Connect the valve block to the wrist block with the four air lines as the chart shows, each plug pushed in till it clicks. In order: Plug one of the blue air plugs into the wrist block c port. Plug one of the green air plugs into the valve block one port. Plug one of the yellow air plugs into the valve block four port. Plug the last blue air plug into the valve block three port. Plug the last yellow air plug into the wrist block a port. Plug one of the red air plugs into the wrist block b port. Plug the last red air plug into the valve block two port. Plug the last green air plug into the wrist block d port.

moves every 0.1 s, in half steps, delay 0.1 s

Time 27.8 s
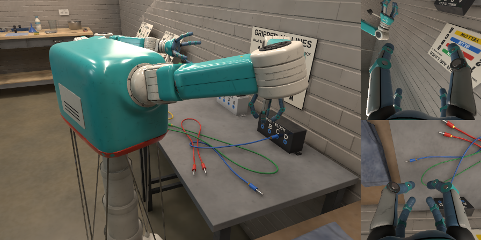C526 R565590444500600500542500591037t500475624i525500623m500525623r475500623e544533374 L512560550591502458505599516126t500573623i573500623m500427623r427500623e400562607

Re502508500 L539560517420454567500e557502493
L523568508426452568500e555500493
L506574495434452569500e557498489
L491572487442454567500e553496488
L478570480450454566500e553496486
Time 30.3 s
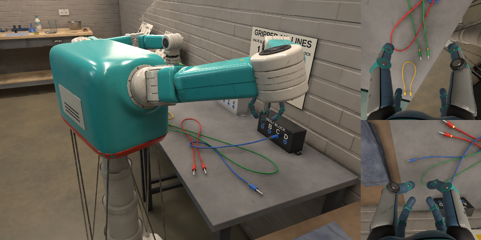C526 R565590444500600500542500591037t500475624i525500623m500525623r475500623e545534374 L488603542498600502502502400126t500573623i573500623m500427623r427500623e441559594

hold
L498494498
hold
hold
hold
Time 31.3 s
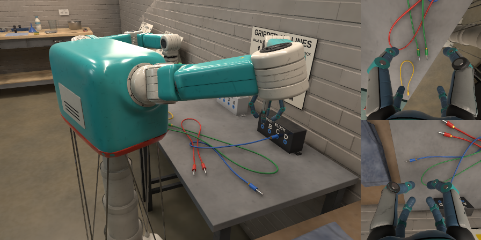C526 R565590444500600500542500591037t500475624i525500623m500525623r475500623e545534374 L485605541498600502506503400110t500562623i561500624m500439624r439500624e439557594

L471592491500488500500t500495500i489500500m500511500r511500500
L475588490500490500500t500495500i488500500m500512500r512500500
L483570492500494500500t500493500i488500500m500512500r512500500e488560497
L490544495500496500500t500492500i488500500m500512500r512500500
L494518497t500492500i488500500m500512500r512500500
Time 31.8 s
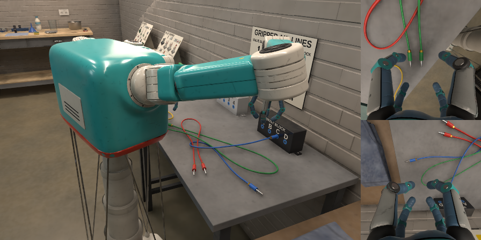C526 R565590444500600500542500591037t500475624i525500623m500525623r475500623e545534374 L478629539496600502516502401081t500551623i543500623m500457623r457500623e435573595

L498502498t500492500i488500500m500512500r512500500
L498498498t500491500i488500500m500512500r512500500
Lt500488500i493500500m500507500r507500500
Lt500488500i494500500m500506500r506500500
Lt500488500i496500500m500504500r504500500
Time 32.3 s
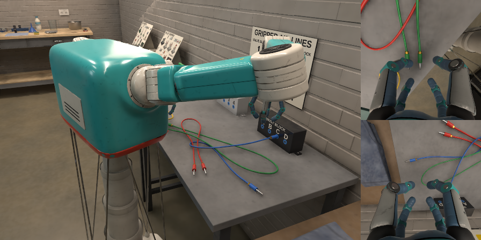C526 R565590444500600500542500591037t500475624i525500623m500525623r475500623e545534374 L478630539497600502516503401054t500538623i529500623m500471623r471500623e435574595

Lt500496499i492500498m500508498r508500498
Lt500486494i476500489m500524489r524500489
L500498500t500496499i495500498m500505498r505500498
L504506498t500488496i487500494m500513494r513500494
L508516495t500503503i513500505m500487505r487500505
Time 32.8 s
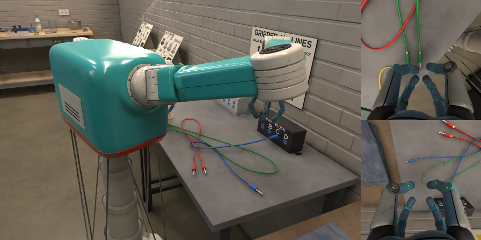C526 R565590444500600500542500591037t500475624i525500623m500525623r475500623e545534374 L478630539497600502516503401020t500522620i512500618m500488618r488500618e435574595

L511532493
L513548493
L512558495
L510560497i502500501m500498501r498500501
L506548499
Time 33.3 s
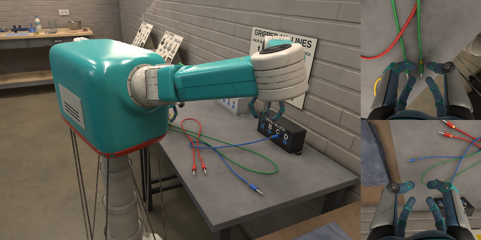C526 R565590444500600500542500591037t500475624i525500623m500525623r475500623e545534374 L481642537496600502516503401035t500524623i524500623m500476623r476500623e437580592

L502532498
L498516498
hold
hold
L496502496t500497501i497500501m500505500r505500500
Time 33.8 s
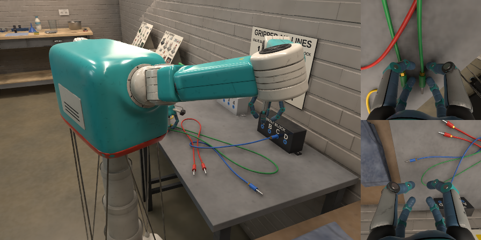C526 R565590444500600500542500591037t500475624i525500623m500525623r475500623e545534374 L482649537497600502516502401035t500524623i524500623m500475623r475500623e437585590

L495502492t500489501i489500501m500512500r512500500
L495502492t500489501m500513500r513500500
L494502497t500493498i491500497m500509496r509500496
Lt500485489i476500484m500525483r525500483
Lt500473480i463500469m500540467r540500467
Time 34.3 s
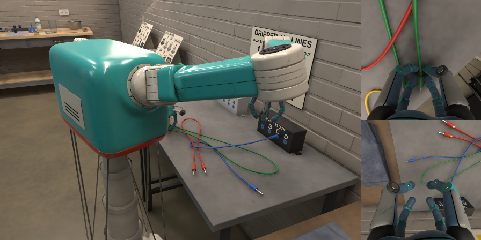C526 R565590444500600500542500591037t500475624i525500623m500525623r475500623e545534374 L482649536497600502516502401016t500513623i514500623m500484624r484500624e437585590

Lt500473480i463500467m500542464r542500464
Lt500474480i465500468m500542463r541500463
Lm500542462
Li465500467
Lm500541463
